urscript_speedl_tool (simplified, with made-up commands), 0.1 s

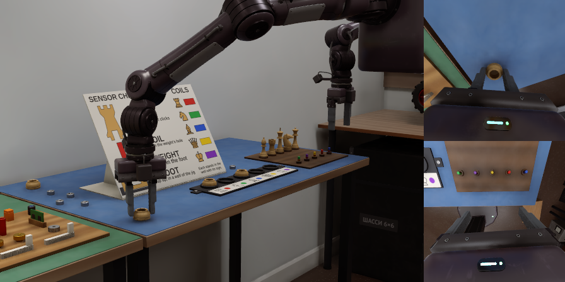R 417 303 1983, 0 100 0, 58 0 82, 110. L -163 410 1370, 0 100 0, 94 0 35, 38. Base. Camera 429, 0 18 98, 100 0 0

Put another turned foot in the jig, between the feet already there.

right: speedl(in_tool([0.000, 0.000, 0.000, 0.00, 0.00, 0.00]), a=5)
right: rq_move(0)
left: speedl(in_tool([0.061, 0.077, -0.055, 0.00, 0.00, 0.00]), a=5)
left: rq_move(189)
set_base([0.000, 0.000, 0.00])
